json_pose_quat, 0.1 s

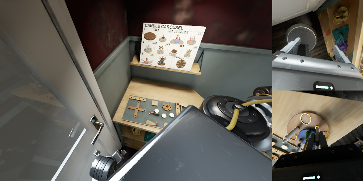R -48 -751 114, 0 0 -100, -100 -7 0, 15. L 253 -19 60, 13 -22 -97, 7 -97 23, 110. Base. Head -38 47. Camera 113 -50 748, 54 -42 -73, -62 -79 0
{"right": {"position": [-0.048, -0.751, 0.114], "rotation": [0.002, -0.732, 0.681, 0.001], "gripper": 0.015}, "left": {"position": [0.253, -0.019, 0.060], "rotation": [0.114, 0.991, 0.044, 0.061], "gripper": 0.110}, "base": [0.000, 0.000, 0.000], "head": [-0.664, 0.814]}

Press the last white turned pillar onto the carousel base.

{"right": {"position": [-0.047, -0.750, 0.109], "rotation": [0.002, -0.733, 0.681, 0.000], "gripper": 0.000}}
